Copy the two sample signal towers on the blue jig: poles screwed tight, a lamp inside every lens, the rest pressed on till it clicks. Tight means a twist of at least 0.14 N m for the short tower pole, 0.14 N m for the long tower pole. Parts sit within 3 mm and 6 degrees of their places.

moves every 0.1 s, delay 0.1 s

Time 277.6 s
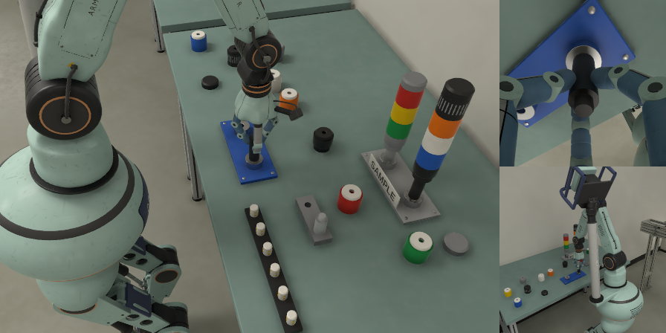C547 R503683436500600501417501444017t500485644i514508645m483507645e462545419

hold
R500498500t500514493i481491488m521490488
Rt500499500i499500500m501500500
Rt500498500i502501500m499501500
R500498500500496500500t500496500i503502500m497502500
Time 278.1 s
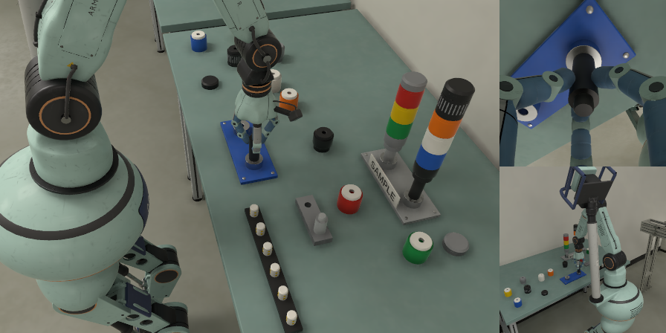C547 R503683436500600501416501445021t500483645i516509646m482508646e462545420

R500499500499479500500t500494501i506503500m496503500
R501500500499460499500t500492501i506504500m495505500
R500500500500452500500t500494501i505503501m497504500
R500500500500450500500t500497501
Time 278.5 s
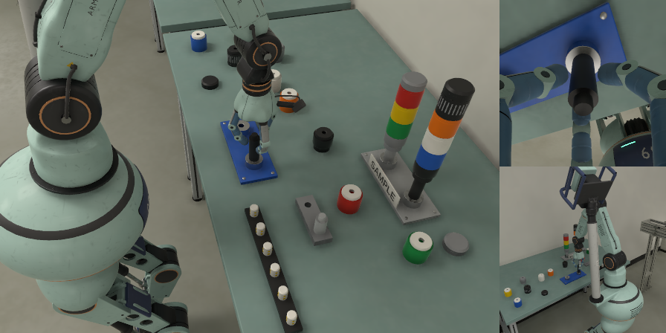C547 R503683436501600500445500417034t500476645i521512646m477512646e462545420

R500500500500449500500t500499501
R500500501500448500500t500499501
R500500501500449500500
R500500500500449500500
